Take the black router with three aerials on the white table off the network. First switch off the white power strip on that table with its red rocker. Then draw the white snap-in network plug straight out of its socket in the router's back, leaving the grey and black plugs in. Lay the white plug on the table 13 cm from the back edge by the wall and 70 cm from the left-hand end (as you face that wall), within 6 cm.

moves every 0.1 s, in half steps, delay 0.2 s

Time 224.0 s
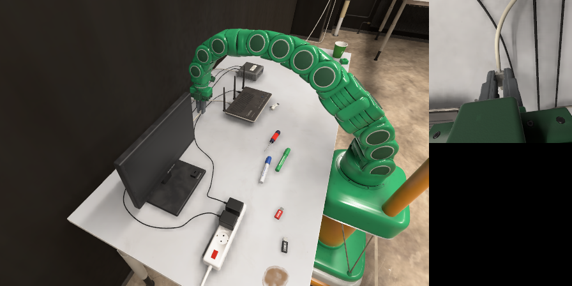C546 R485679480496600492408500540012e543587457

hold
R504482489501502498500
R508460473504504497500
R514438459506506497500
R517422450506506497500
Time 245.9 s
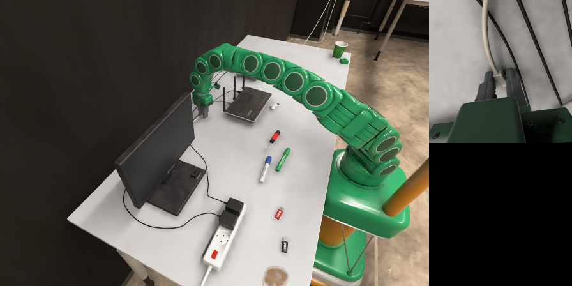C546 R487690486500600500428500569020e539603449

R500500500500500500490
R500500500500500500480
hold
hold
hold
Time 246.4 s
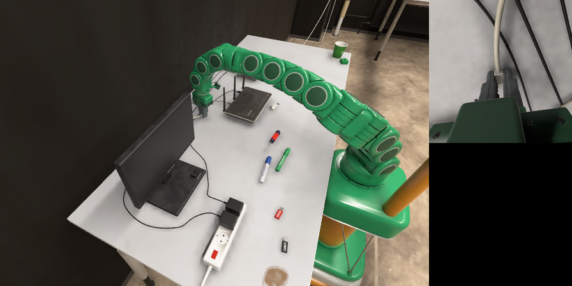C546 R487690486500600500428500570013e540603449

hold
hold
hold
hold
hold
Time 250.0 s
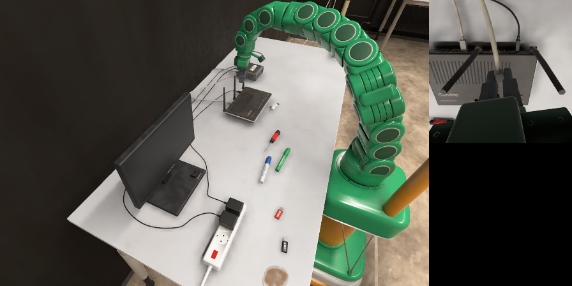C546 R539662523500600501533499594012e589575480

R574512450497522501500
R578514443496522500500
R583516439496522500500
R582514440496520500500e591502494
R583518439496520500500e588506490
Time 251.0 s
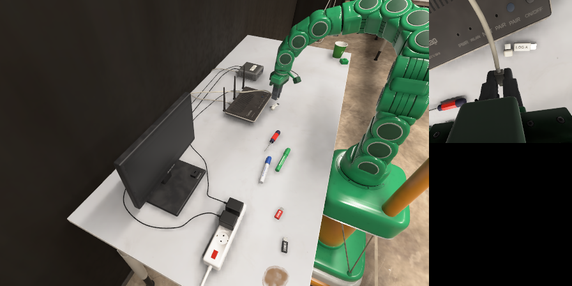C546 R579670494499600502568499573012e638570476

R552510465497514498500
R529506482
R511504492
R504502497
hold
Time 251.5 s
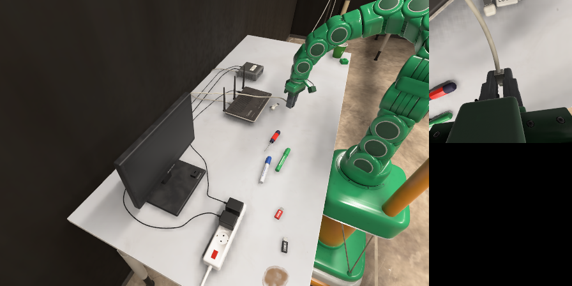C546 R594673483500600501577500563012e649568470

hold
hold
hold
hold
hold
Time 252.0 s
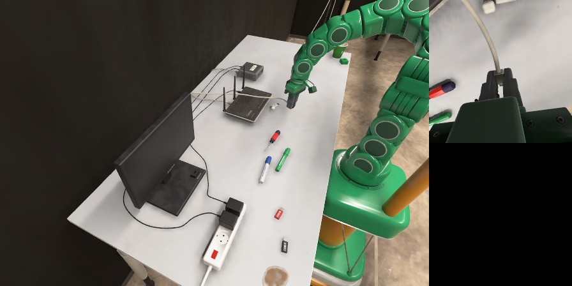C546 R594673483500600500577500563012e649568470

hold
hold
hold
R485492487500504500500e493500496
R467484472
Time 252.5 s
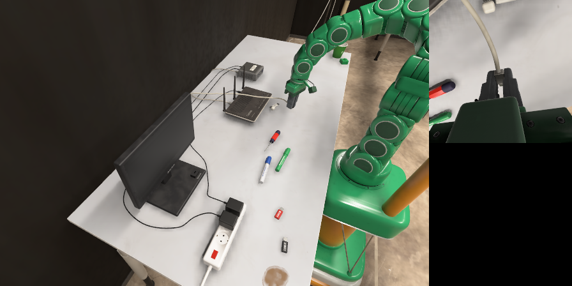C546 R594673483500600500577500564012e649568470

R450478458500506500500
R438474447500508500500
R432472441500508500500
R429470442499508502500
R429470442499508502500e440480476
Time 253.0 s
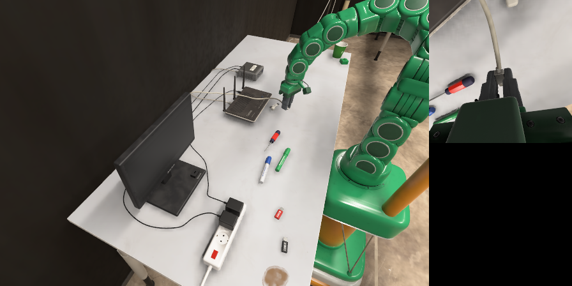C546 R584669474501600500580499560012e640565467

R428470441500508500500e437480474
R428472444500508500500
R427470446500510500500
R424466455500516500500
R421464469502522501500
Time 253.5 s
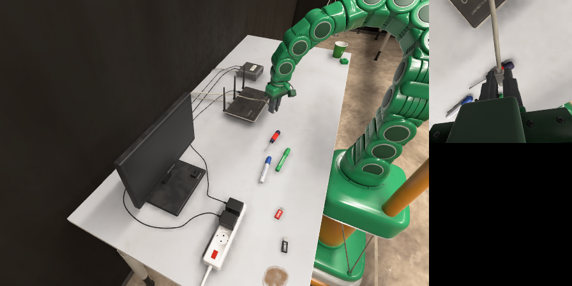C546 R564660458501600500584499554012e622558459

R424466487501528503500
R431466505501532503500
R438468516502534501500e452490491
R442468522502534501500
R446472523502534501500
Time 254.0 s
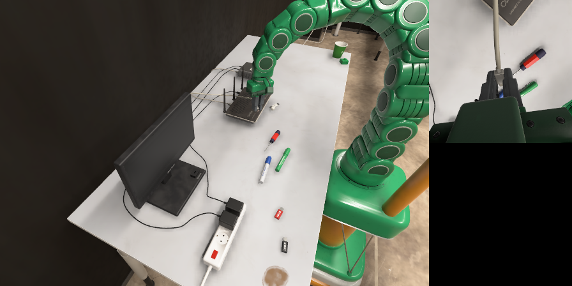C546 R544651451501600499594500535012e604552451

R443472523502534501500
R442470525502534501500
R444470526502534501500
R445472524503534499500
R445470524502534501500
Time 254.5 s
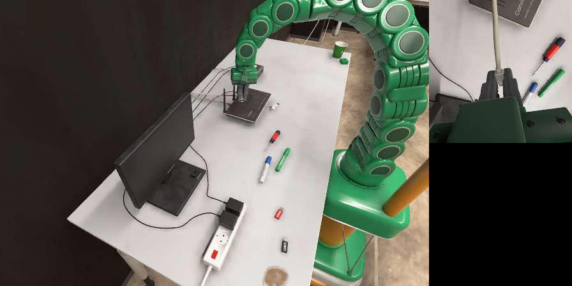C546 R528642456500600499600500504012e591550449

R443468528502534501500
R444470530503534499500
R441464540502532501500
R442462546502530501500
R445464549503528499500
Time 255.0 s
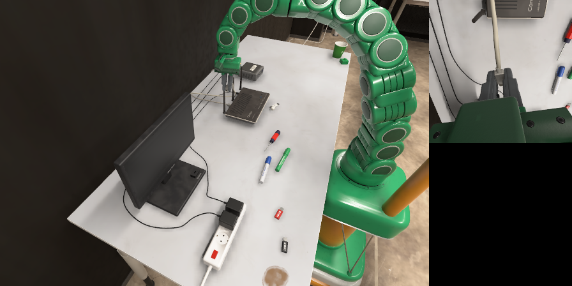C546 R513634462500600499596500473012e576551445

R451468551503526499500
R456482549503526499500
R460498542503528499500
R466518532502530501500
R475540520502530501500
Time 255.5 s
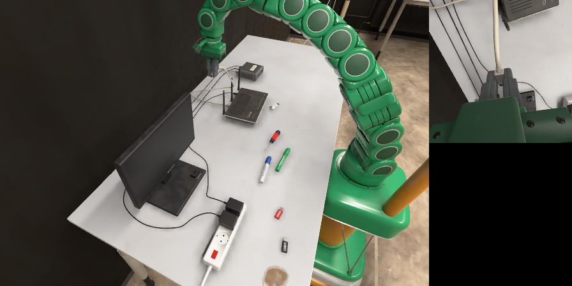C546 R498625474500600499586499449012e559556445

R483550514502528501500
R485556510500528500500
R487558507500526500500
R485558506500526500500
R484556505502528501500
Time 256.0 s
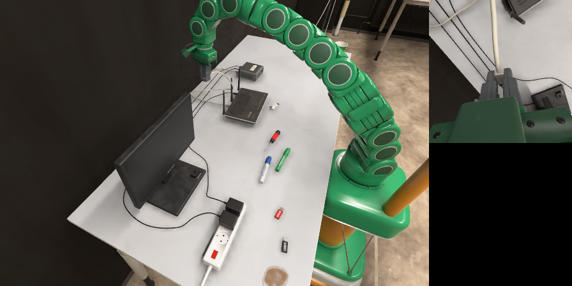C546 R491635478500600500570500428012e550566446

R484556505502528501500
R485556506500528500500
R485554506500528500500e485530510
R484554505502526501500e486528508
R485554503502526501500e485534503
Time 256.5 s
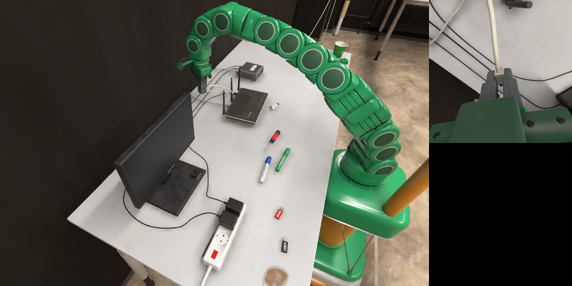C546 R487651479501600499549499413012e545575447

R486556504500526500500
R485558503500528500500
R484556505502526501500e481546494
R487552507502526501500e482550492
R491550509502524501500e485546494
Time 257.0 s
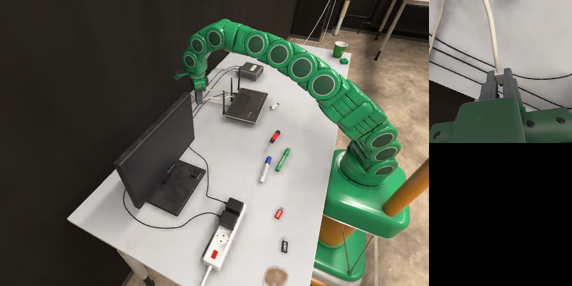C546 R482666480501600499526499403012e539586448

R496548511502522501500
R501542514502520501500
R505536516500518500500
R509532517500514500500
R509528517500514500500
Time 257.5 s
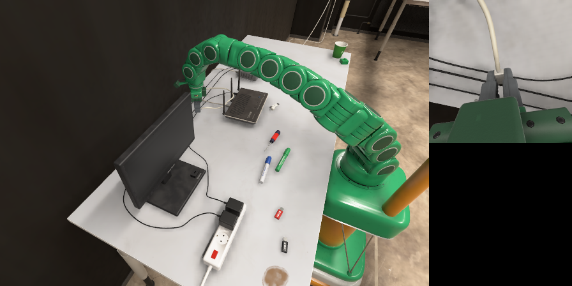C546 R480680483500600500504500400012e535597447

R507528516500512500500
R507526516500512500500
R508518511502508501500
R503508506
hold
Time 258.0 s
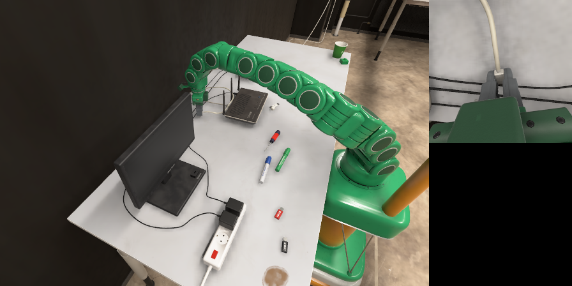C546 R482688488501600500491500400012e535604449

R499500502500500500500
R500498500
hold
hold
R500500500
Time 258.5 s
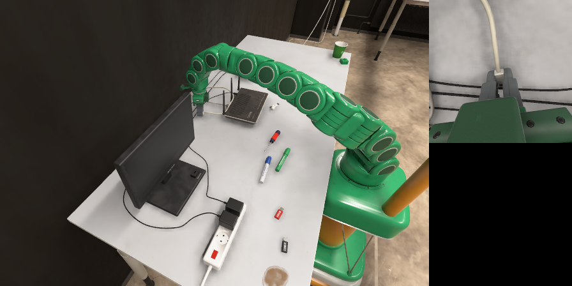C546 R483689488500600500490500401012e536604450

hold
hold
R499500506500504500500
R499502511500508500500
R499502513500510500500
R500502512500510500500
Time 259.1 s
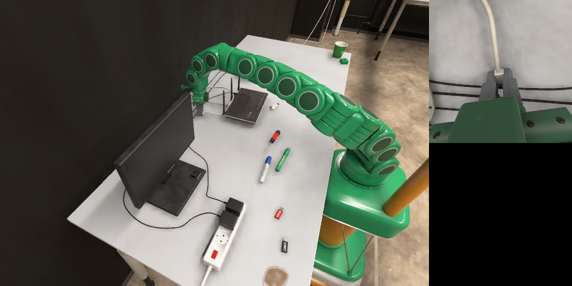C546 R483689489500600500488500401012e535605450

R501502510500510500500
R500502509500508500500
hold
R501500503500502500500
hold
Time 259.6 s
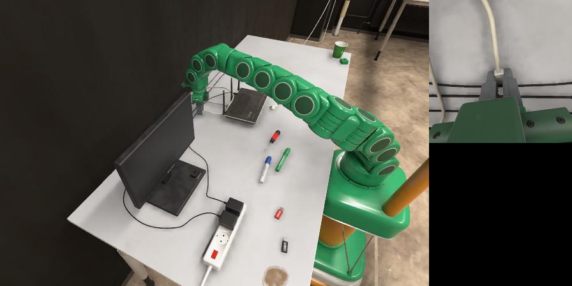C546 R482690492500600500480500402012e534608450

hold
R500498500500500500520
hold
R500500500
hold
R500496500
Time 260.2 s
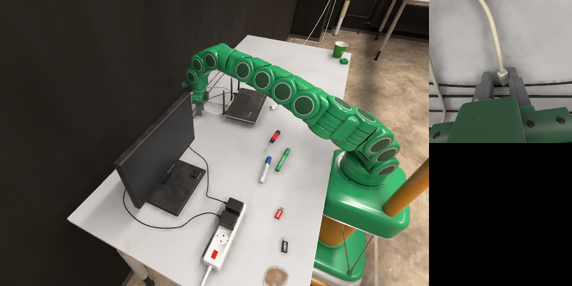C546 R482689492500600500479500402033e534608451

R500478500
R499456502500500500506
R499438502
R500426500500500500509
R506416497
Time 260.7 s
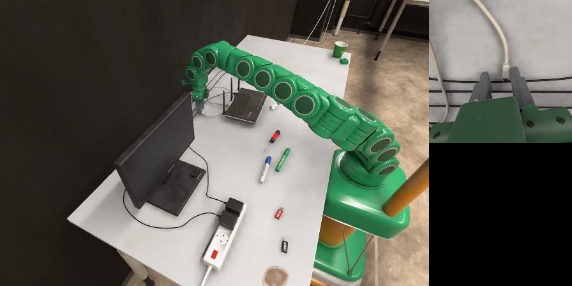C546 R482685492500600500479500402033e534606450

R510412494498500499503e511448497
R511412492e521428507
R511416492e523428508
R512434495
R509454496
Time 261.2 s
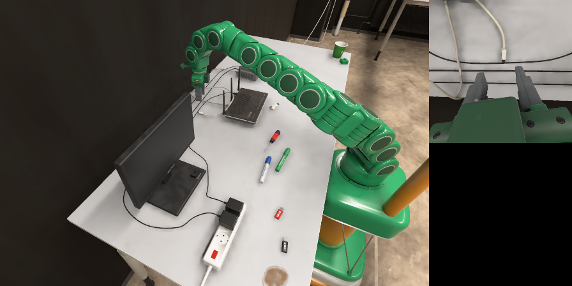C546 R484662491499600500479500402045e537592450

R504480497
R501494498501500498505
hold
R501500498500500500497
hold
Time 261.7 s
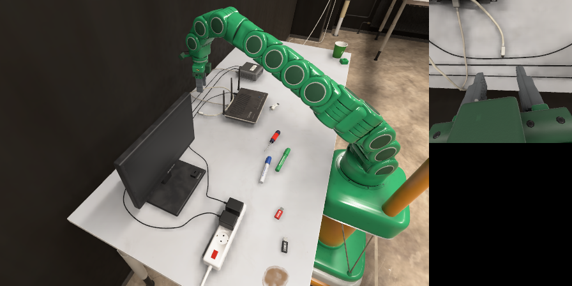C546 R486652490500600500479500402050e539585450

hold
hold
hold
hold
hold
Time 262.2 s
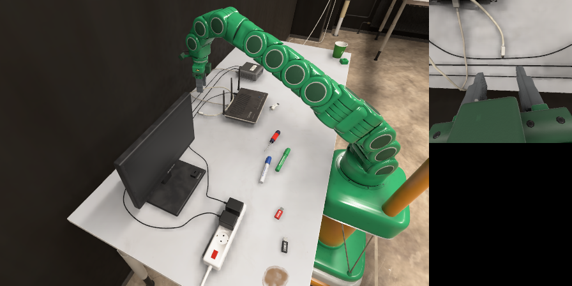C546 R486652490500600500479500402047e540585449

hold
hold
hold
hold
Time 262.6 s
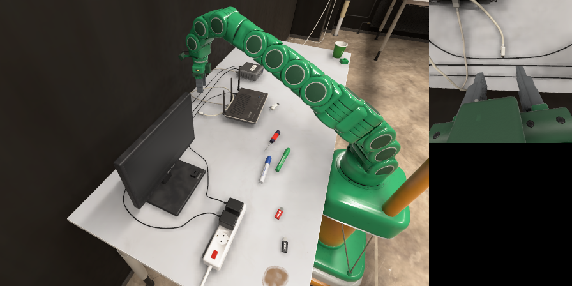C546 R486652490500600500479500402047e540585449

hold
hold
hold
hold
hold
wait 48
done
